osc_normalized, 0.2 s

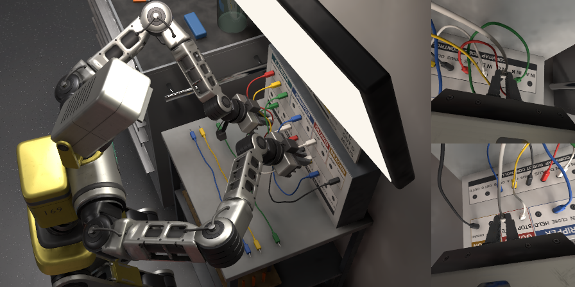R 585 -112 211, 74 7 -67, -10 100 0, 12. L 564 109 109, 74 8 -67, -10 99 0, 12. Base. Camera 123 -915 1603, 15 54 -83, 96 -28 -1

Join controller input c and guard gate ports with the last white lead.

[0.033, 0.003, 0.001, 0.000, 0.000, 0.000, 1.00, 0.031, 0.004, 0.001, 0.000, 0.000, 0.000, 1.00, 0.000, 0.000, 0.000]
